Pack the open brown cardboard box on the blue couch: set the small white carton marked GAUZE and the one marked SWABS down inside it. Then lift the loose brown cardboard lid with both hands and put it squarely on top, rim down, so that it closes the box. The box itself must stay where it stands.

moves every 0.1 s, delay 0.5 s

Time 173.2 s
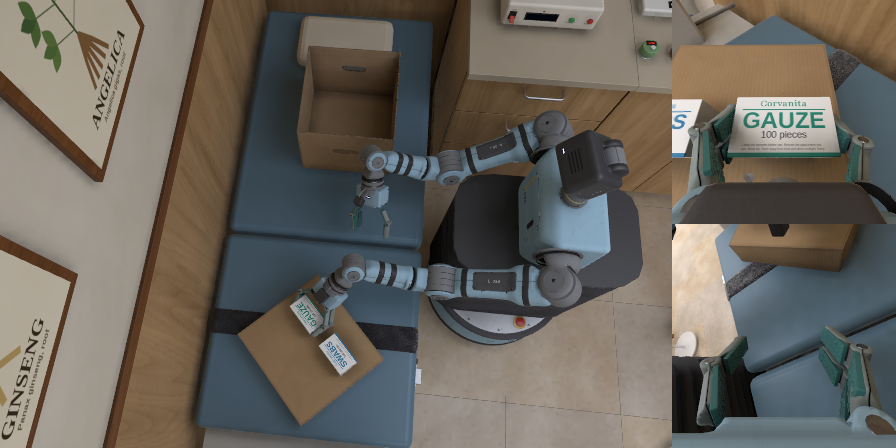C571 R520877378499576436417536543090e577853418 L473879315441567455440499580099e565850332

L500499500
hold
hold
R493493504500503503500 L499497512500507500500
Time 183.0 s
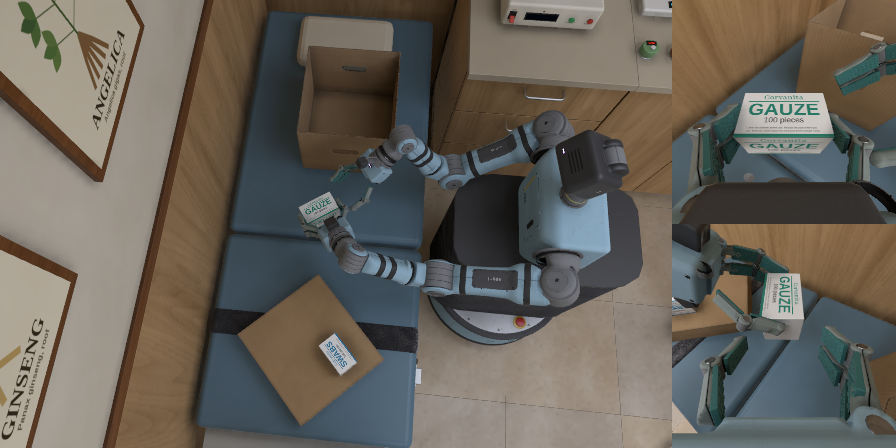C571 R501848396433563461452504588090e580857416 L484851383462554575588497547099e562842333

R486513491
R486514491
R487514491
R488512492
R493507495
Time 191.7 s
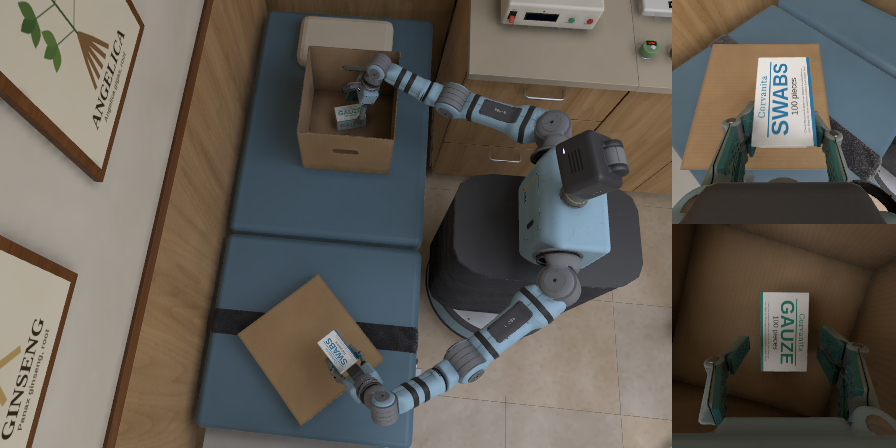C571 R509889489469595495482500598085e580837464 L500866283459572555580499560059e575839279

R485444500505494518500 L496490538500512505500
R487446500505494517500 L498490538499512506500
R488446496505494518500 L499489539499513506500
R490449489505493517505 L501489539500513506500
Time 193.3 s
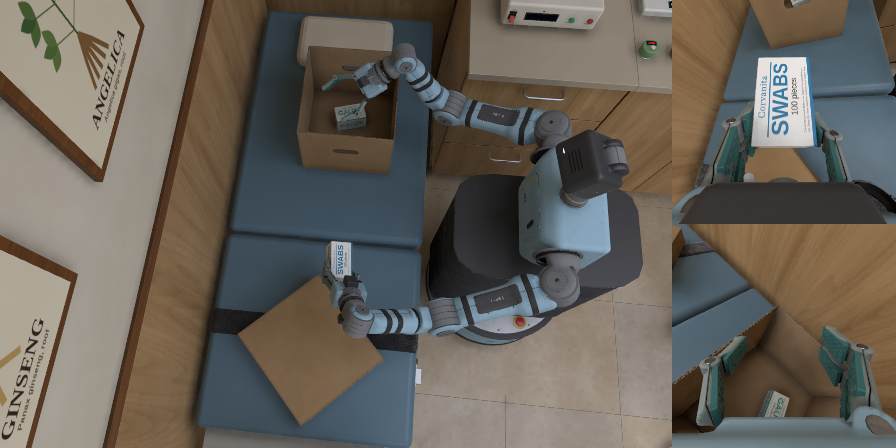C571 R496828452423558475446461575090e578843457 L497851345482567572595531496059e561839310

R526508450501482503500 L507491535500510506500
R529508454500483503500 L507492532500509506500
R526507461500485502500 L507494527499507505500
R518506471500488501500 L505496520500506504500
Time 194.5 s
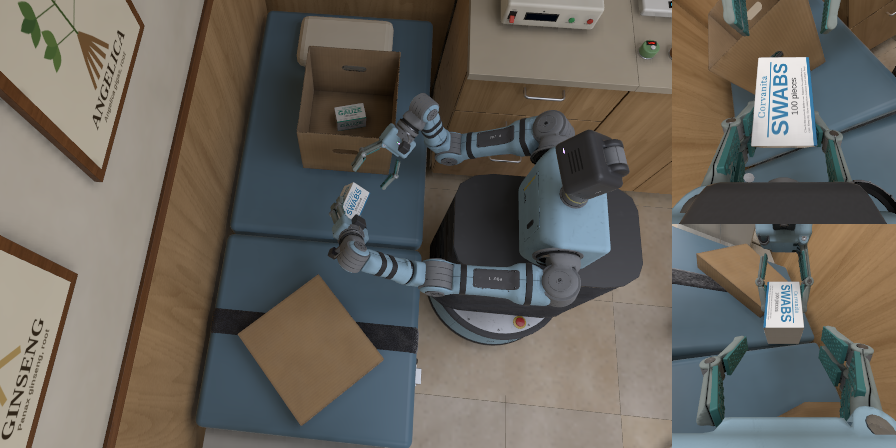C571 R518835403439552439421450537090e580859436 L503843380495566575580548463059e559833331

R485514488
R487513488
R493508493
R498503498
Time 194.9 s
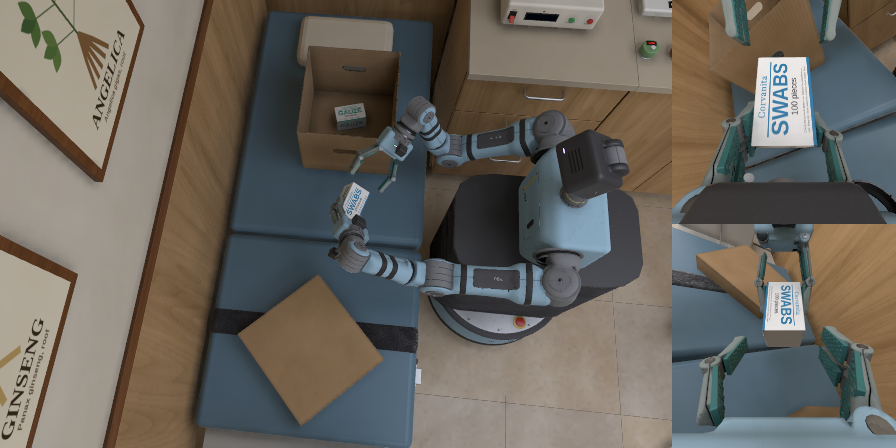C571 R515838401440552439421451536090e580860432 L503843380494566575580548463059e559833331

hold
R500499500500500500467
hold
hold
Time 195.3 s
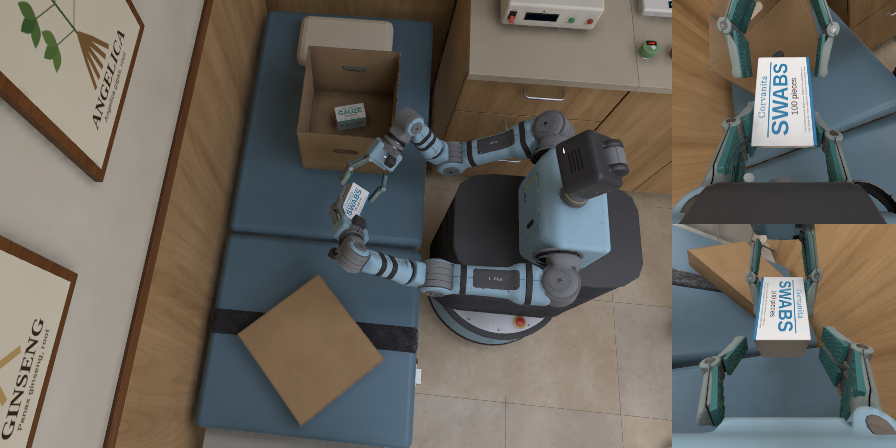C571 R508844396440552439421451536090e581861427 L503843380494566575580548463059e559833331

hold
hold
hold
L502500500499500500526
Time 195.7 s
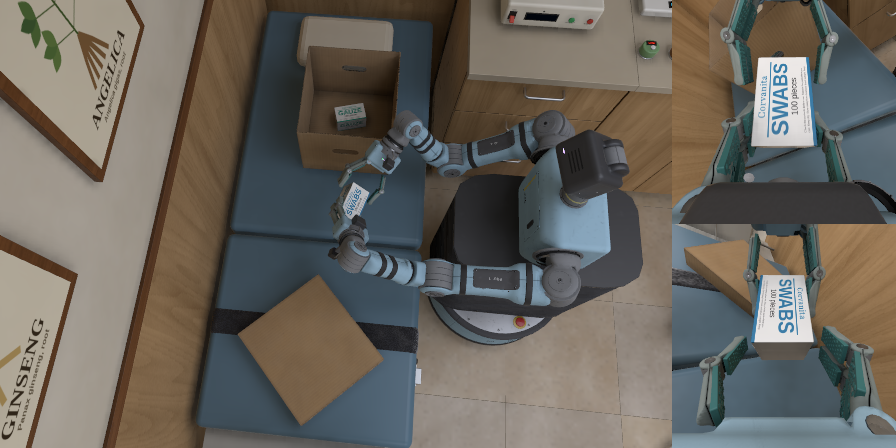C571 R508844396440552439421451536086e581861427 L503843380494566575580548463059e559833331

R500500500500500500497
hold
hold
R500499500 L500498498
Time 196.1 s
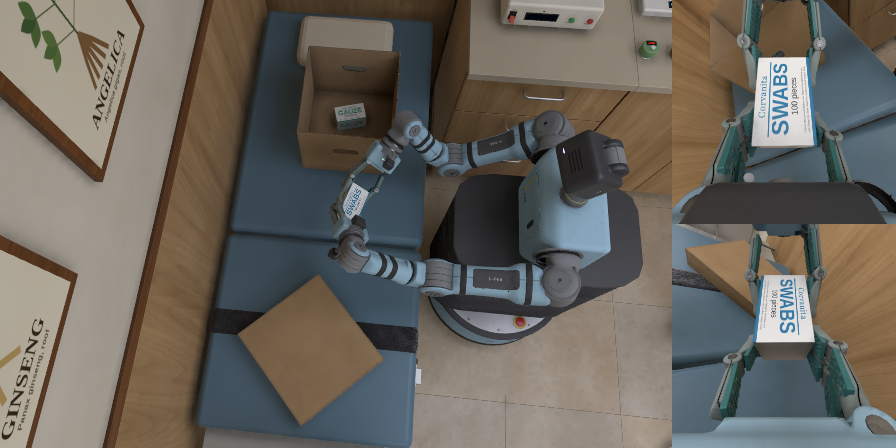C571 R509844396440552439421451536059e581861427 L503843380494566575580548464059e559833331

L501488487
R499498502500501500500 L500480474501498499535
R495492515499505497500 L494486466502492498500
R490485529497510494500 L487499465503487497500
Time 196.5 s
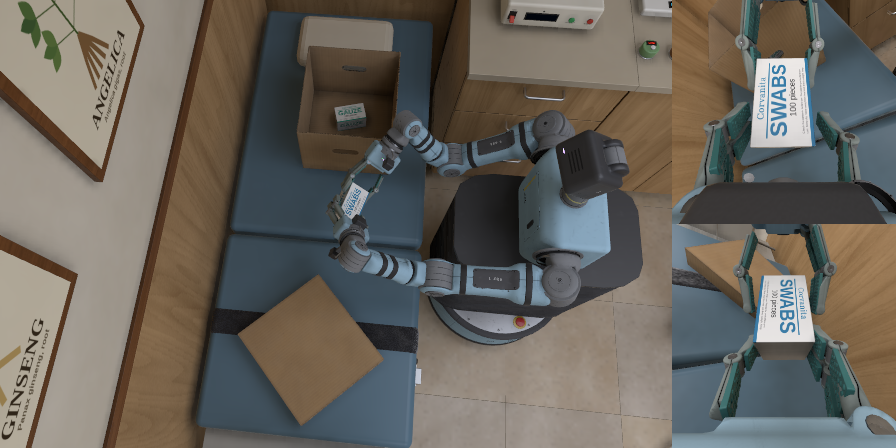C571 R508844396440552439420451536059e581861427 L503843380494567574580548463085e560834331

R486481540496513492500 L483509468503483496500
R484479545496515491500 L482514472503482495500
R485479547496516490500 L483516474503482496500
R487482547496516491500 L484516474503482496500
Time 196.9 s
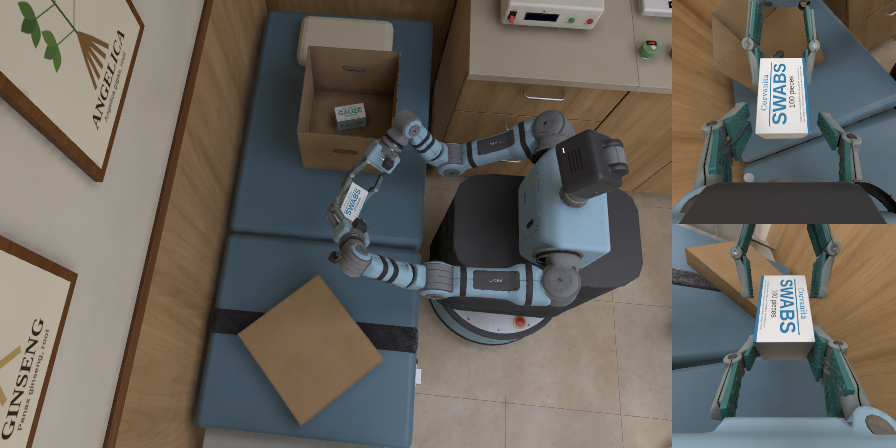C571 R507842398440553440421453538059e580859429 L502838371491566575582548468097e559832325

R489484549496516491500 L484517475503482496500
R491486552496516491500 L484518475503482496500
R493489553496516490500 L485518474503482497500
R493491553496516490500 L486518473503481497500
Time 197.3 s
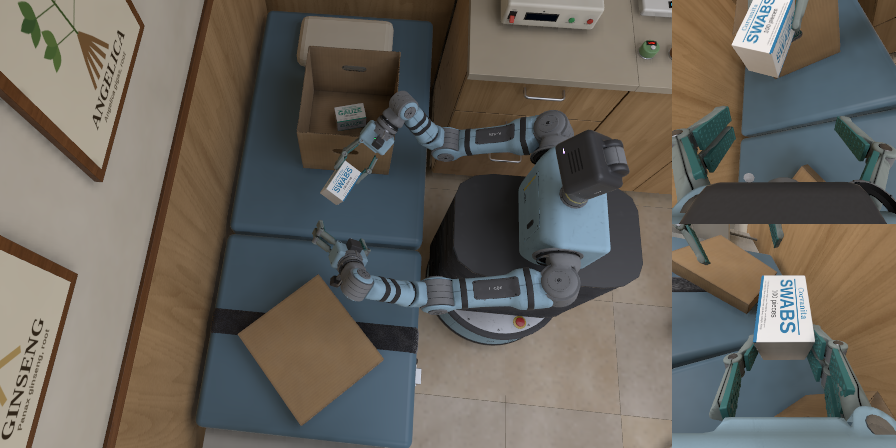C571 R501834416437558449424467556059e575848441 L495843358476563574590543492120e560838317

R495492554496517491500 L486517473503481497500
R498495554497516491500 L486516474504482497500
R500503553499515489500 L486516474504482497500
R501514549501513488500 L487518475503481497500
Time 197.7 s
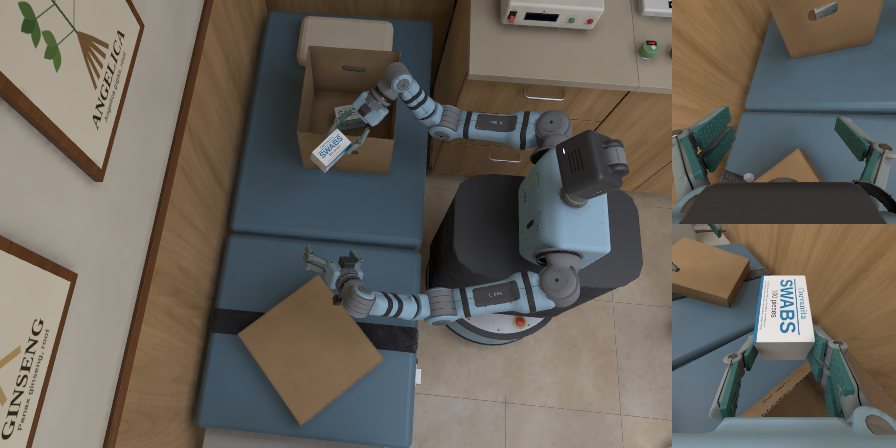C571 R498829437436564458434482573059e574836452 L488850348462562569591537517120e563844312

R504530534504509487500 L487518474503481497500
R508544518506505486500 L487518473503482497500
R510553505507501485500 L488517473503482497500
R510555499507499486500 L488517474503481497500
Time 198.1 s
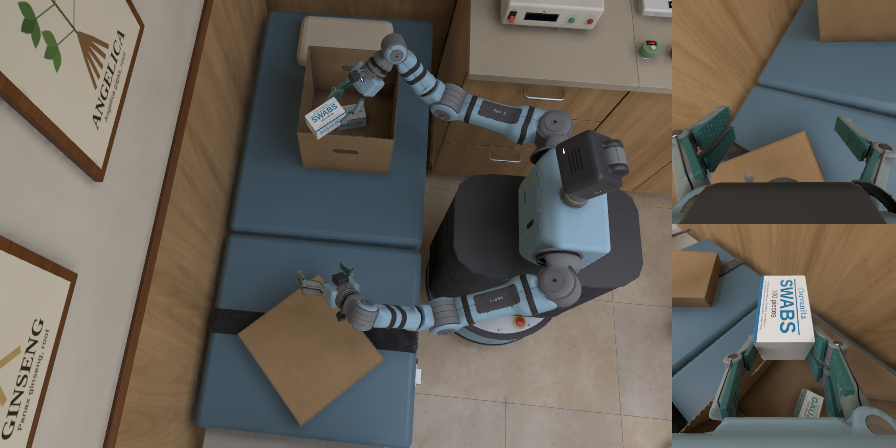C571 R496828460439572468450496586059e575823460 L482857337448560560585531543120e566849307

R510553497507498488500 L490517475503481497500
R509551497506498489500 L491518474503481497500
R507542496505499491500 L491518474503481498500
R506533496503499494500 L491518475503482498500
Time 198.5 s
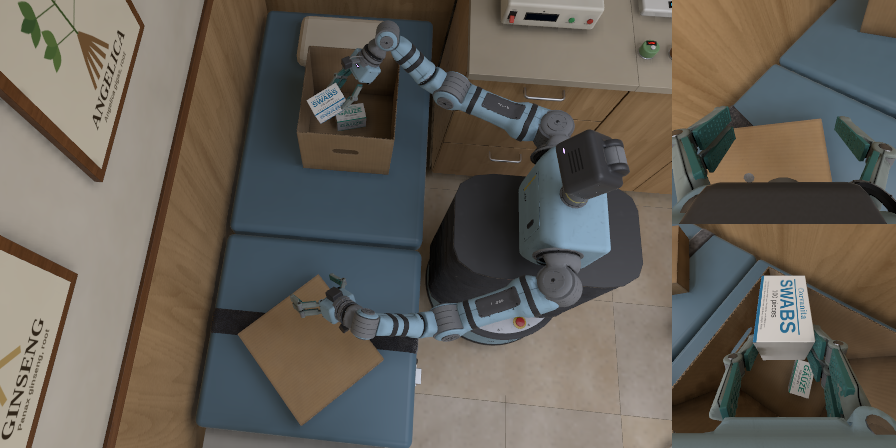C571 R499844469452585477457500590059e576824460 L477865326436561547572524565120e568853304

R504527495502499496500 L493518475504482498500
R502526495502500496500 L494517475504481498500
R502525495502500496500 L495517473503481497500
R503524496502499497500 L495516473503481497500
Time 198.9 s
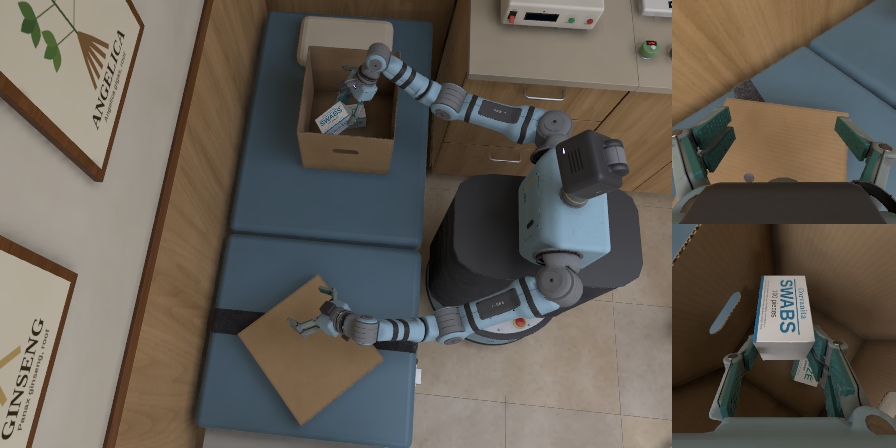C571 R503864468466592483454500589059e575832457 L473871316429562534555518581120e570855303

R503524496502499497500 L496514476502483498500
R503523497501500497523 L497511482502487499500
R502514499 L499507490501492500500
R501504500501500500500 L500502497
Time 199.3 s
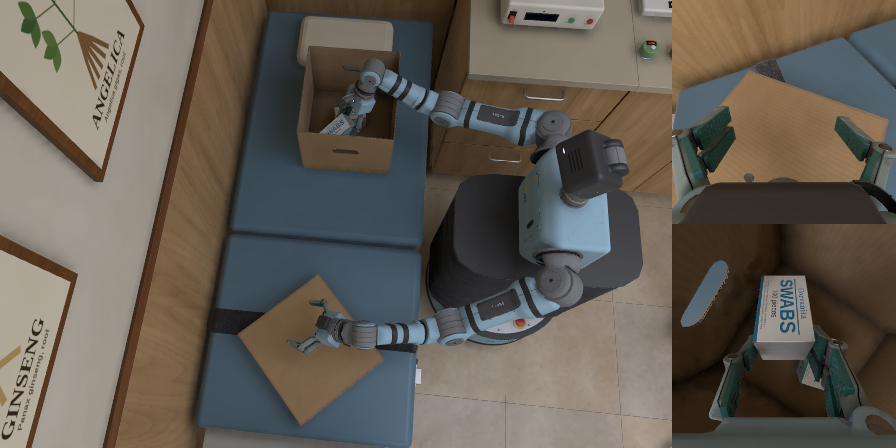C571 R504877466473595486454500589059e575836454 L469879304424563517530510595120e571856303

R500500500
hold
hold
hold
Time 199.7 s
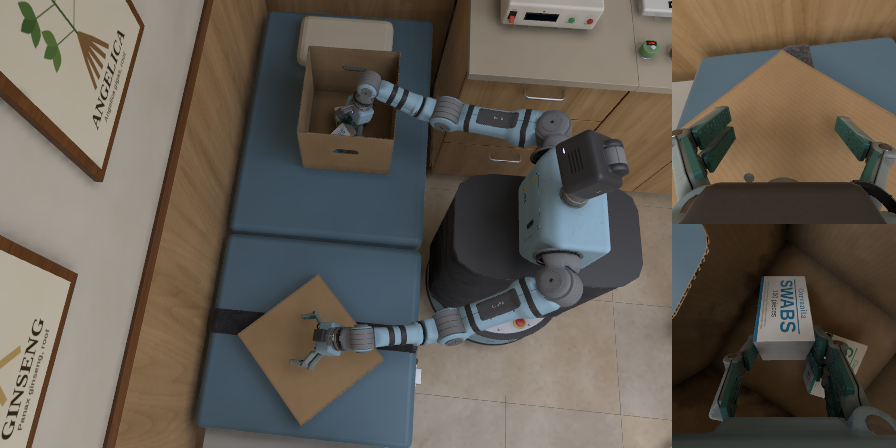C571 R505886465477597488453500588068e575838453 L468884297424564506512506599120e571856303

R497482504500497503500 L500507500
R493464507501493507500 L499515500
R493450509502491509500 L500518500
R495447510502490509500 L502516502
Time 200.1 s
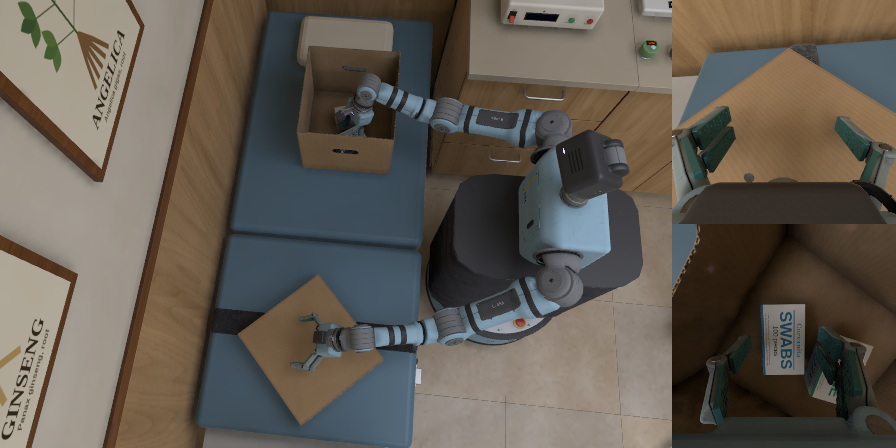C571 R505886465477597488453499588082e575839453 L468884296423564504511507599120e571856303

R497445509502489510500 L505510511500503500500
R498446508503489511500 L507505522500506499500
R497445507503489511500 L508505528500507499500
R497447506503489511460 L509506529501507499500
R498454499503488510460 L510506531501508499500
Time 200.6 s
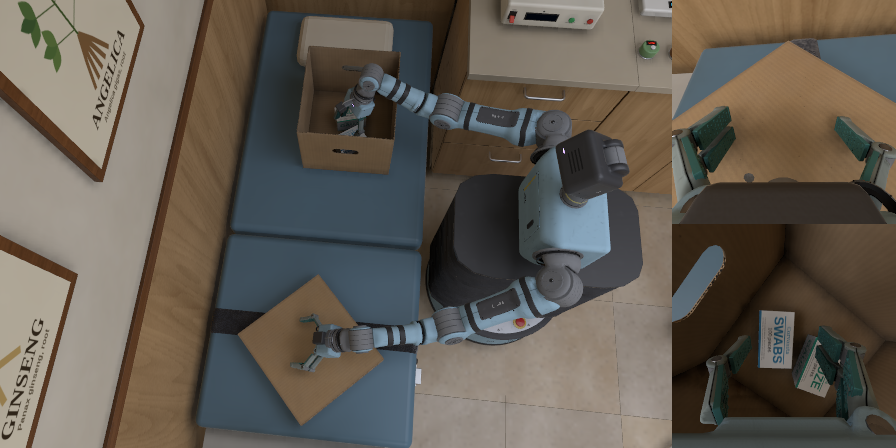C571 R503871468469594488445492583082e575833456 L468890296424564504511506599120e571857304

R497465490504486509460 L510505530501508499500
R494476480506484507460 L511505530501508499500
R493486474507484506460 L513505530501508499500
R492491471507484506471 L515505530501508498500
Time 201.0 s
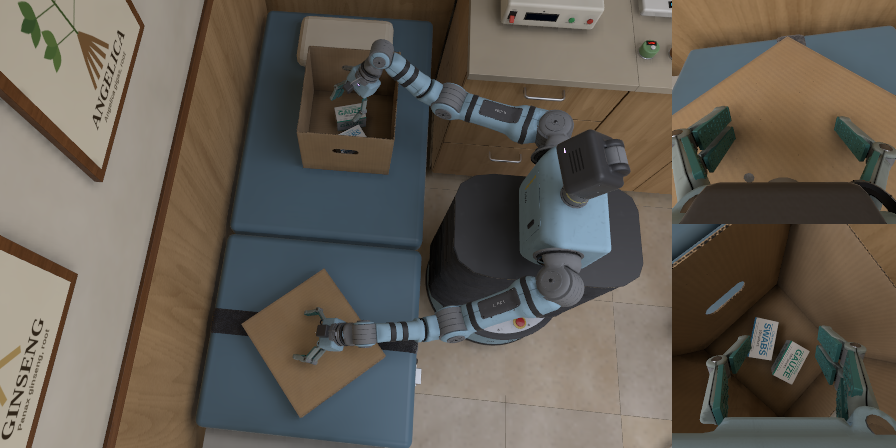C571 R502847471456589486435479573082e575825459 L471891305423564509518508598120e574863306

R492493471506483506500 L516505530501508498500
R494493470506483506500 L515505529501508499500
R496493469506483506500 L515504528501509499500
R496495469507483505500 L515504526501508499500
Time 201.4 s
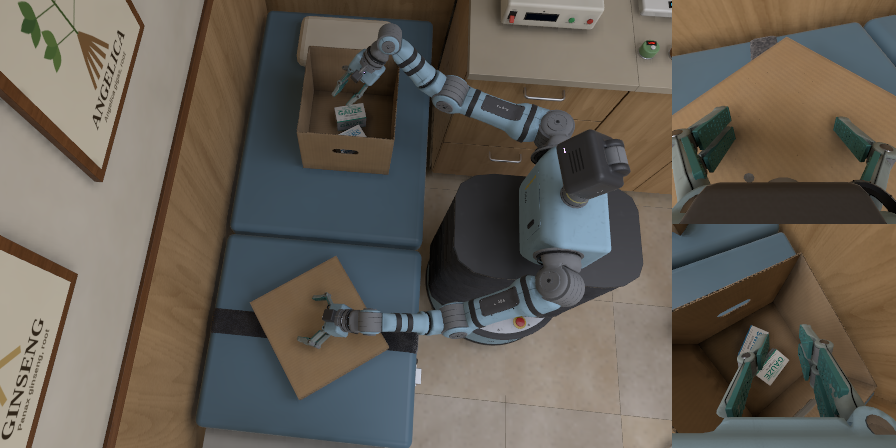C571 R500833464449584482423464553015e574822457 L476891318425564517529508595120e578868310

R495498469507483505500 L513501524501507498500
R495501470506483506500 L507490515501506497500
R495503471506484506500 L502478504501504495490
R496505473506484506500 L503474488504501494460
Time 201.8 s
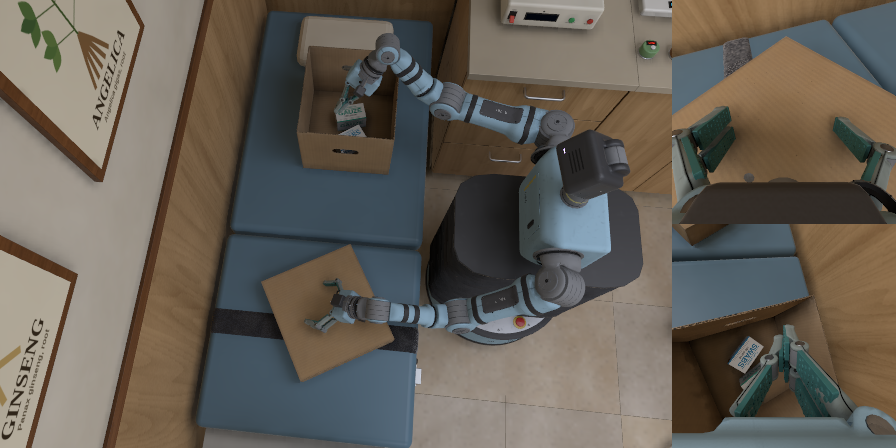C571 R497830452446581477417453530000e572823451 L483891330427564525538508592120e582873314

R497507473507483506500 L507478474507500493460
R498510473507483506500 L511485462510499492460
R499511474506484506500 L513490457512498491460
R501515475506484507500 L517492454513497491460
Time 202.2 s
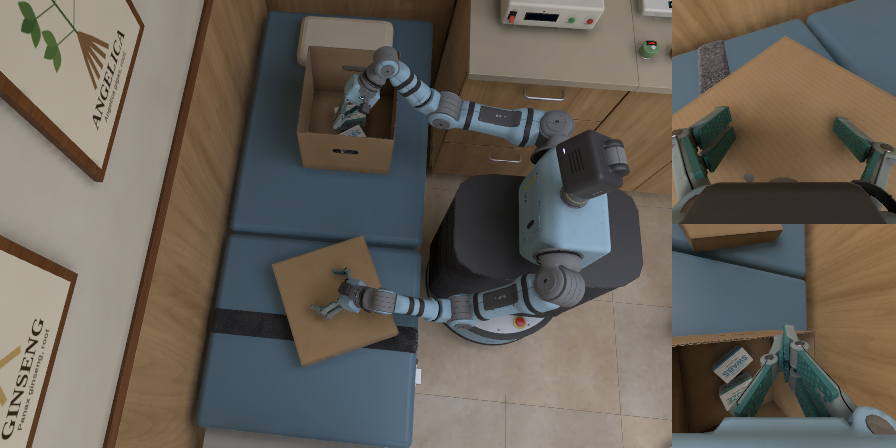C571 R496830440446580473416446507000e570825445 L486888336431565530545507589120e581872316

R502516476507484507500 L521493456514497491460
R501518476507483506500 L523494458515497491465
R500518476507483506500 L523496461515497490500
R500519477506483506500 L524500465516497490500
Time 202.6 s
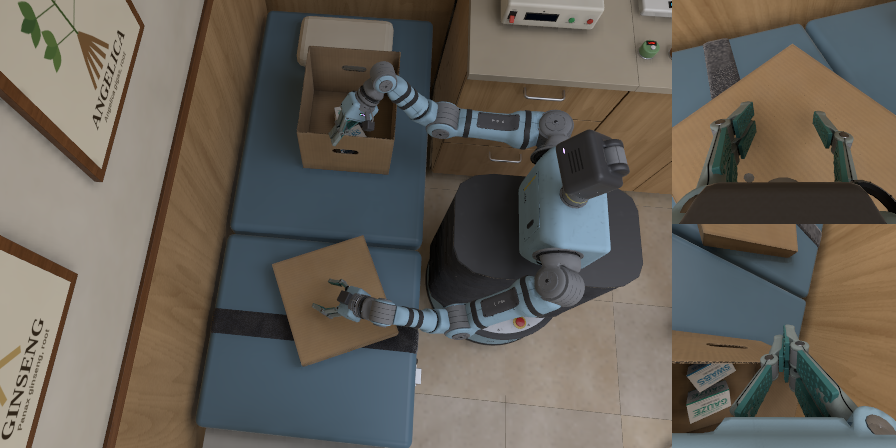C571 R494833429446578468423439481000e570829440 L489880325437569536544493590061e580867301

R501519479506484506500 L524503469516497490500
R500519481507484507500 L525507474516497491500
R500520481507484507500 L525510479516498491500
R501522481506484507500 L525514484517497491500
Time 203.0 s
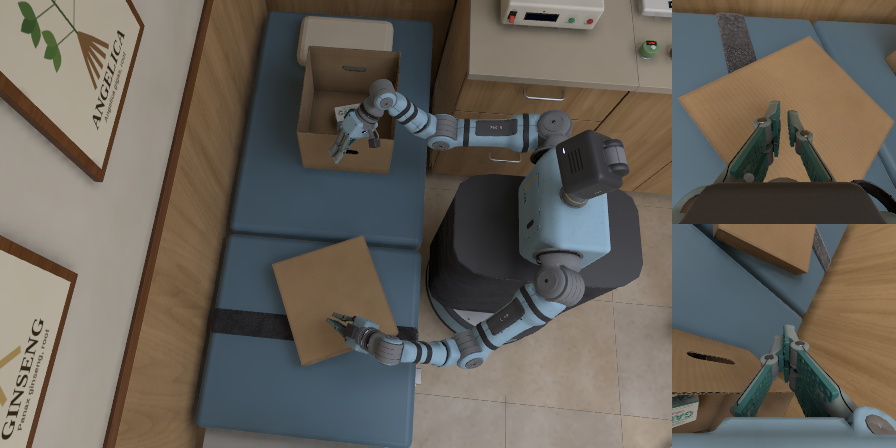C571 R494841417447577463438436455000e570836435 L499877305445568549536466587000e586861283

R503523482506484506500 L525515487516497491500
R503522483507484506500 L526517489516497491500
R503521482507484507500 L527518489516497492500
R503521482506484507500 L525516490514497493500
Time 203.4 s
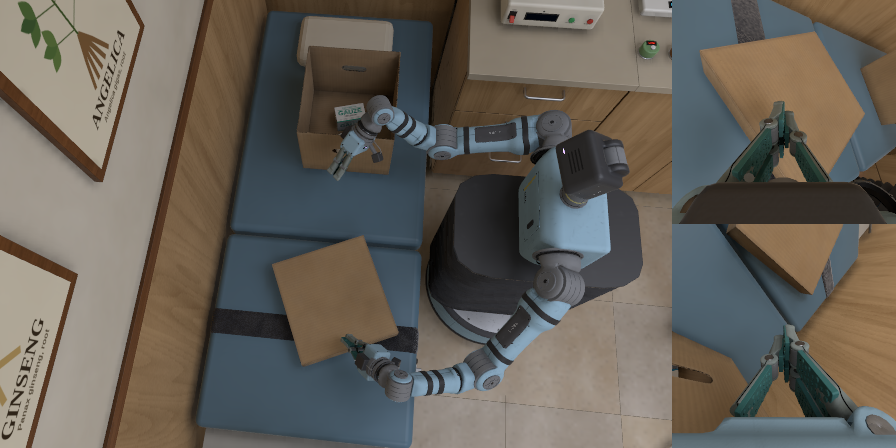C571 R494848409449576459455436438000e572842430 L508879295451563560527445579000e594858272

R504521484506484507500 L520510491511498495500
R505522486506484507500 L512505495507499497500
R505523487506484507500
R505523489506484507500
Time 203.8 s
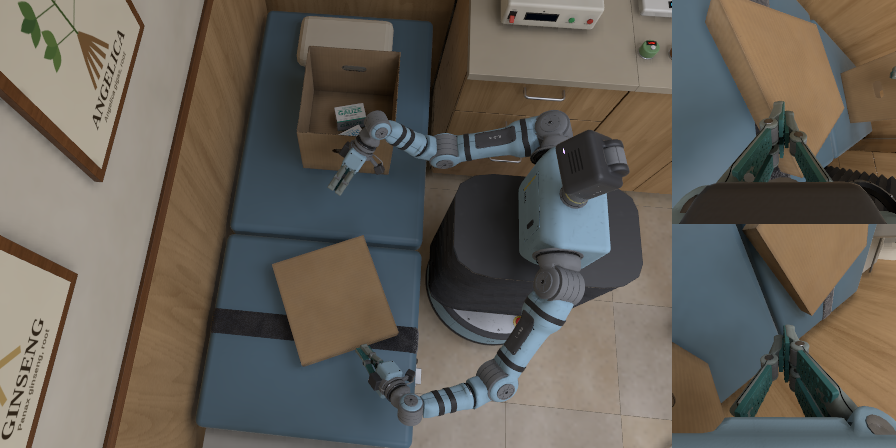C571 R495859400452575454480440422000e574848426 L519887289455551573515423563000e602858267

R504523490506484507500
R504524491506483507500
R503523493505484507500
R504521495505484507500
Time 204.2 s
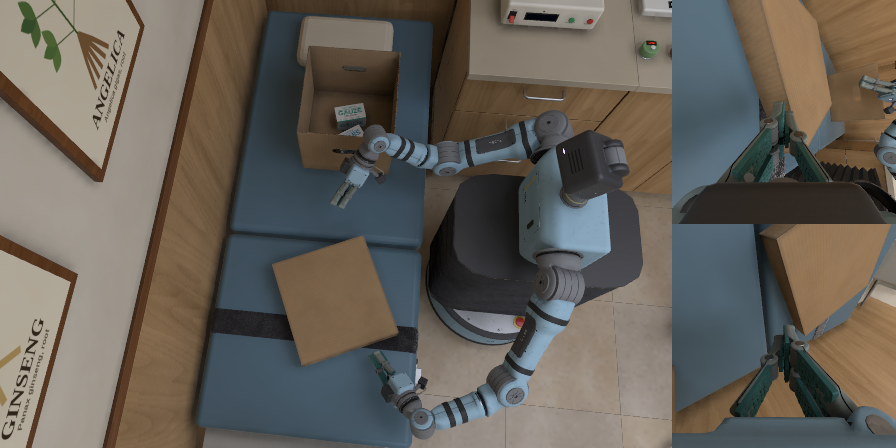C571 R497867395456575451503446416000e576852423 L525890286455545577509416554000e606858266

R506521496505484507500
R505518497504486506500
R504514498503489505500
R502508499502494503500
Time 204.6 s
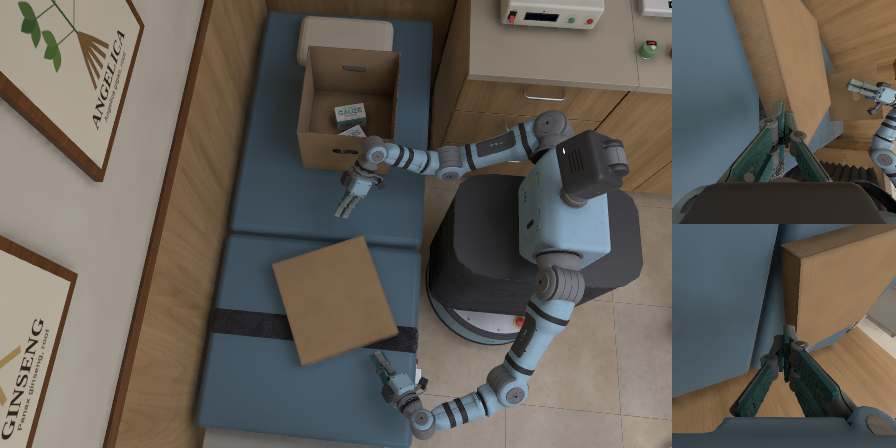C571 R499877390461575447529455415000e578855422 L525890286455545577509416554000e605858266

R501503499
hold
hold
R503510498499500499500 L498509501498500499500
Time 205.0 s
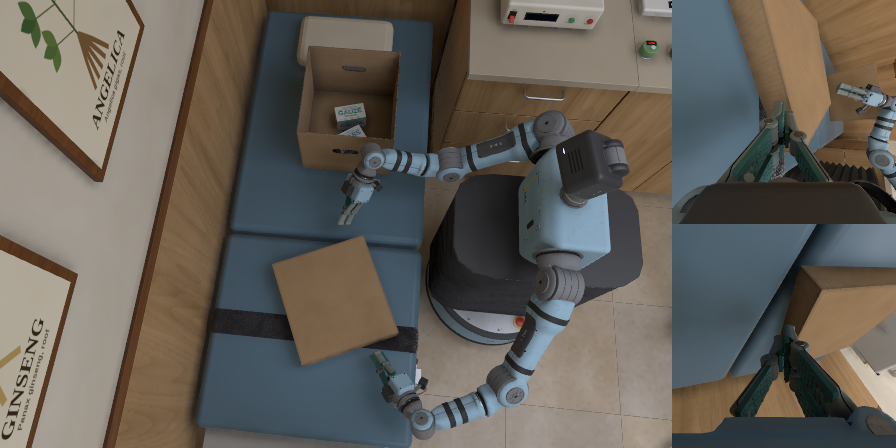C571 R501886388466575444552465422000e579857422 L525890286456545577509416554000e605858266

R507520496498500499500 L496519502497501499500
R507524495497501499500 L494523503496501499500
R505522494497501500500 L494521504496501499500
R504515492 L494513506497500500500
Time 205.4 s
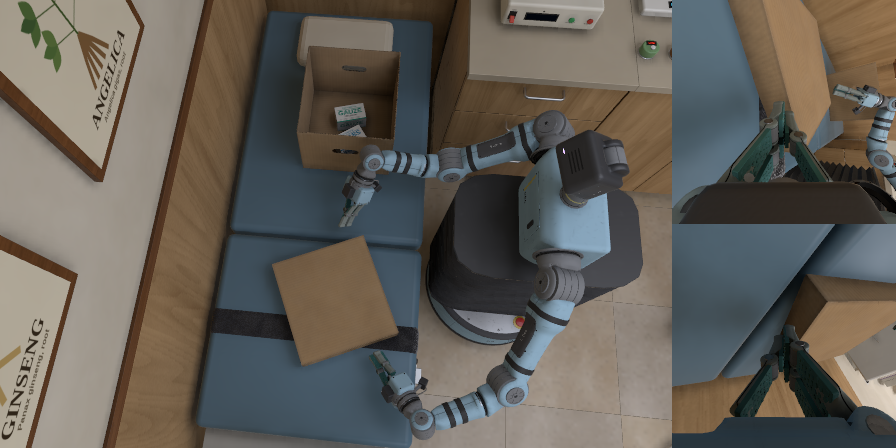C571 R501887388466575444554466423000e579857422 L525890286456545577509416554000e605858266

R504506490 L494506509
R504501490 L496502509
R504501489 L497501510
R504501488 L497502511
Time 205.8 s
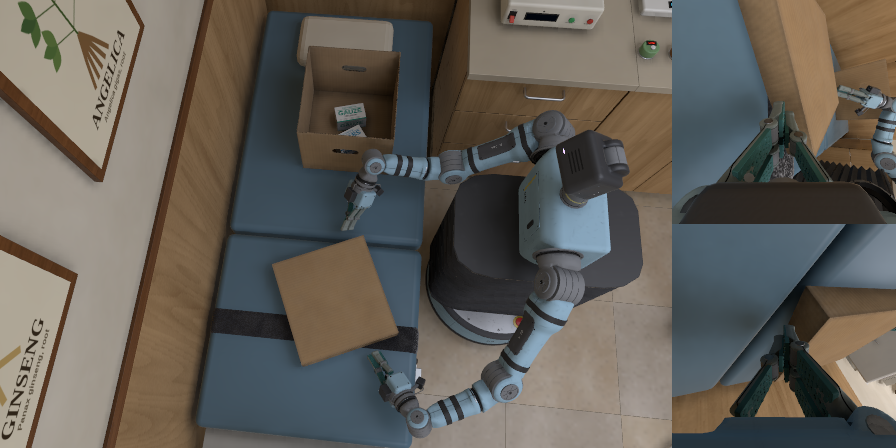C571 R503895386467574441553463423000e582862421 L523897287457548576509418557000e600861270

R504500490 L496502510
R503500493 L498501506
hold
hold
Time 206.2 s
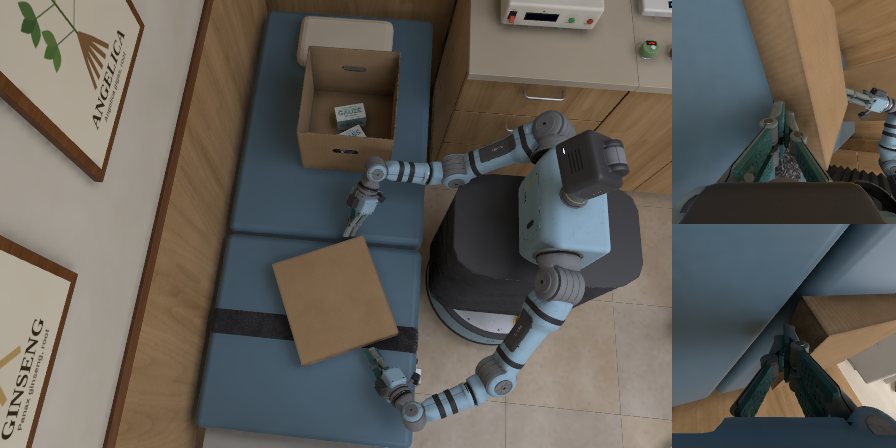C571 R505898382466573441553463424000e584864418 L521900291457550575509419559000e600863272

R501500495
R500498495 L498499506
R498491498499500499500 L494491509501502500500
R495481501500501500500 L488480514502503501500
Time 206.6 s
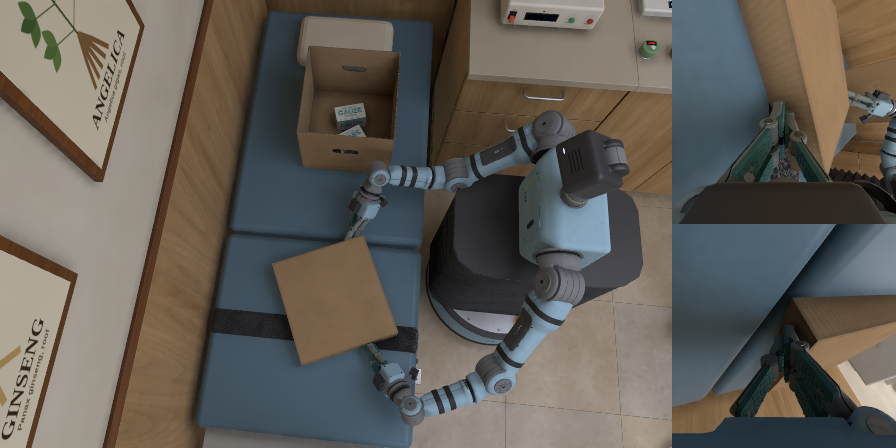C571 R506898380466574442552464423000e585865416 L520901293457550575509420559000e600864273

R492471506500502500500 L483470519503504501500
R491464509500503500500 L481464523504504501500
R491461512501503500500 L479461525504504501500
R492460514501503501500 L479461526504504502500
R492460516500503501500 L480461528504505502500
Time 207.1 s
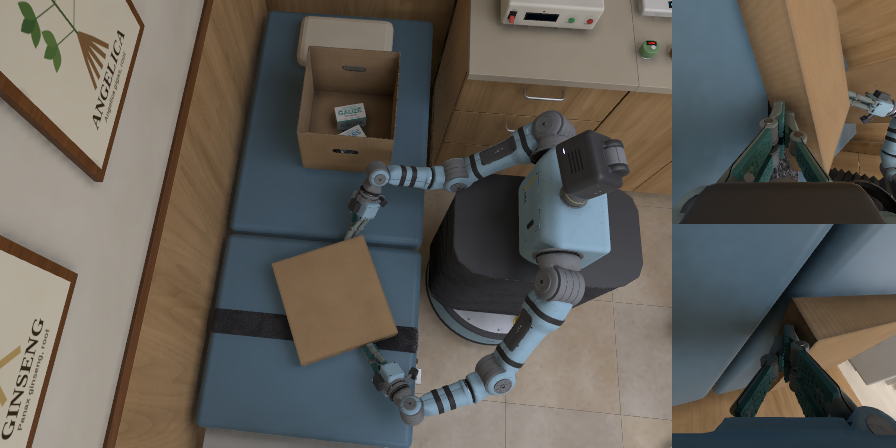C571 R505896381465574443552464422000e584863417 L519898294458550575509420559000e598863273

R492460517500503500500 L482461529504505502500
R493460519500502500500 L483462530505505502500
R494462521500502500500 L484463529505504502500
R494463523500503500500 L486462532504504502500
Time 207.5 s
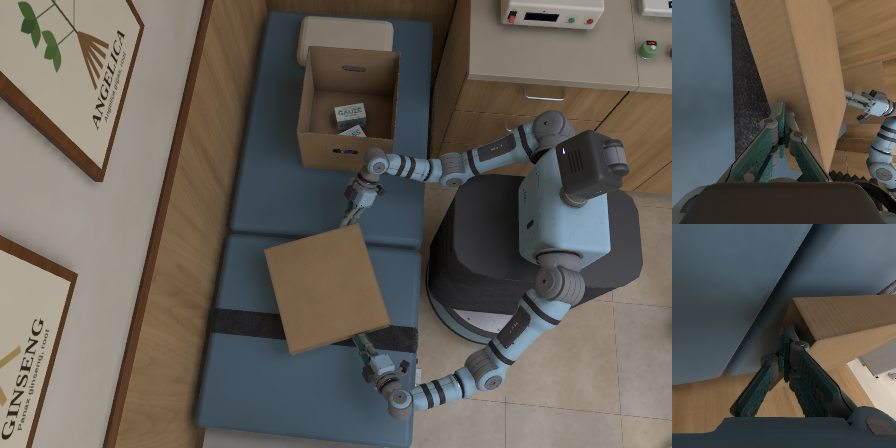C571 R500879389461576448547467418000e579857420 L510882301461547579513417555000e589858277

R494465525500503501500 L488464535504504501500
R495465526500503501500 L488464537504504501500
R496467526500502500500 L488465538504504501500
R498468527500502500500 L489467539504504502500
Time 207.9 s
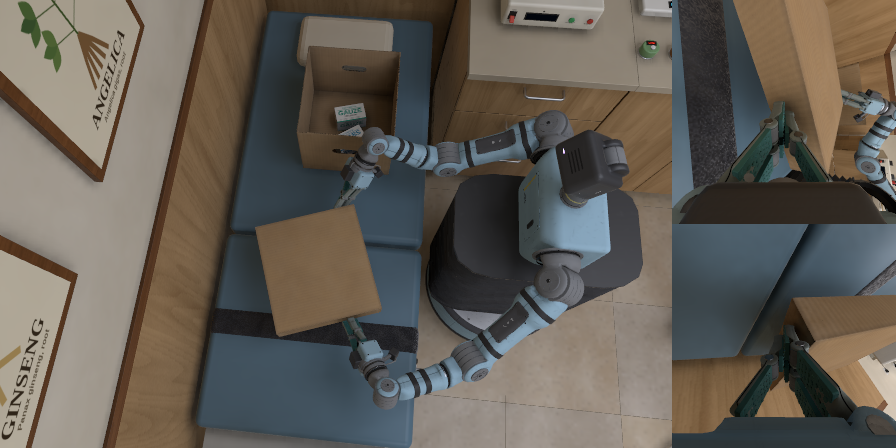C571 R497862399458577451542469415000e574848426 L503866311465542584517415550000e579853283

R500470529500503501500 L491469541504505502500
R501472532501503501500 L491471544504505502500
R502474534500503500500 L491474546504504501500
R504477535500503500500 L491476547504504501500
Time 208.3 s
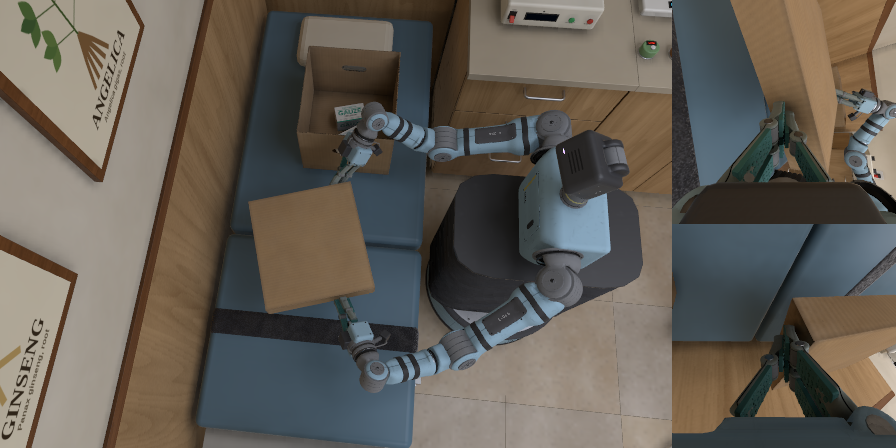C571 R495850410455577455538471412000e570837434 L499853322469539587520414546000e571847290

R505479537500503501500 L493478549504505501500
R506483539500502501500 L497483550504505501500
R507486540500502500500 L500488551504504501500
R509491540500502500500 L502492552503504501500
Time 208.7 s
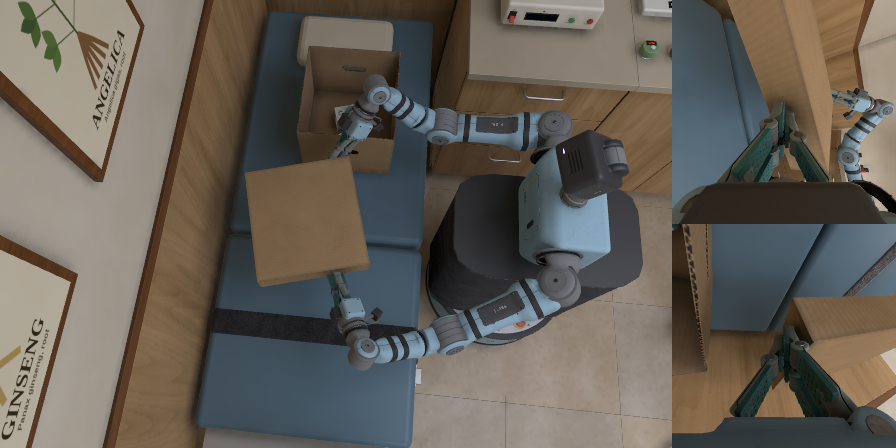C571 R495838425453578458534473410000e570827443 L495841337473535590523412541000e565841299

R510495541501503501500 L503495553503504501500
R511498541501503501500 L505497552504504501500
R513498540500503500500 L507499551504504501500
R516500539500503500500 L510499551504505500500
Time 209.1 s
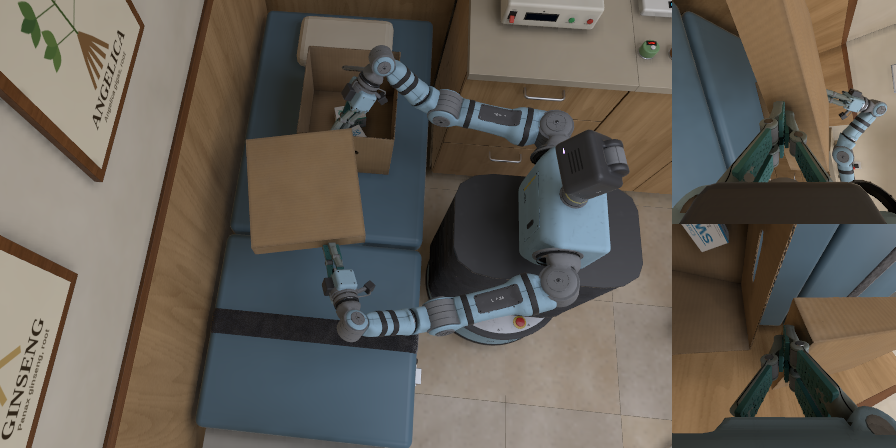C571 R498830443451578461529473408000e572820453 L493833355479530593526410535000e561837310

R518501537500502500500 L512498550503505500500
R518500536500502500500 L513499550503505501500
R518499534500503500500 L514500550503505501500
R520498533500503501500 L514502548504505501500
